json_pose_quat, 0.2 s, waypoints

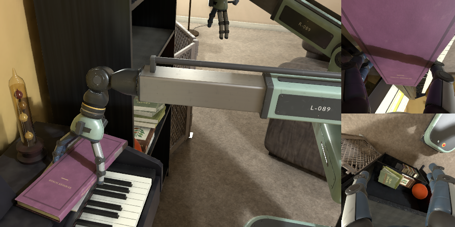R 511 -499 487, 0 0 -100, -50 87 -1, 126, tips 0 -75 146, 12 74 147, -12 74 147. L 790 315 344, 20 37 -91, -95 29 -9, 125, tips 0 77 144, 12 -70 146, -12 -61 147. Camera 431 952 954, 15 -84 -53, -98 -20 4
{"right": {"position": [0.511, -0.499, 0.487], "rotation": [0.001, -0.257, 0.966, -0.002], "gripper": 0.126, "thumb": [0.000, -0.075, 0.146], "index": [0.012, 0.074, 0.147], "middle": [-0.012, 0.074, 0.147]}, "left": {"position": [0.790, 0.315, 0.344], "rotation": [0.193, -0.590, 0.779, 0.089], "gripper": 0.125, "thumb": [0.000, 0.077, 0.144], "index": [0.012, -0.070, 0.146], "middle": [-0.012, -0.061, 0.147]}}

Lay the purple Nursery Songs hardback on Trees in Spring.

{"left": {"position": [0.791, 0.315, 0.349], "rotation": [0.194, -0.590, 0.779, 0.089], "gripper": 0.109, "thumb": [0.000, 0.065, 0.148], "index": [0.012, -0.067, 0.147], "middle": [-0.012, -0.041, 0.149]}}
